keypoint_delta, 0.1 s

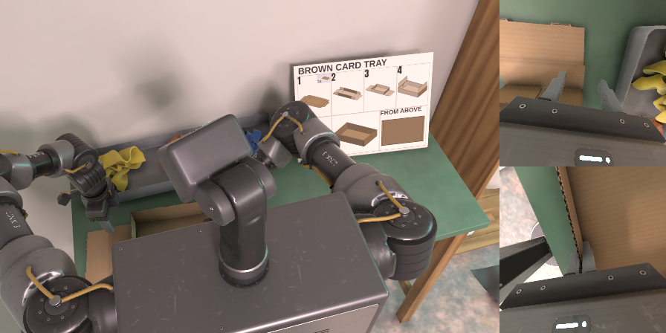R -137 1183 563, -25 97 -4, -17 0 99, 2. L -410 1147 708, 5 100 1, -2 -1 100, 60. Base. Camera 1203, -2 79 61, 100 2 0

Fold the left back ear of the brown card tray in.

R500502500498500505499500496 L483496493515499495501500509 B500500500
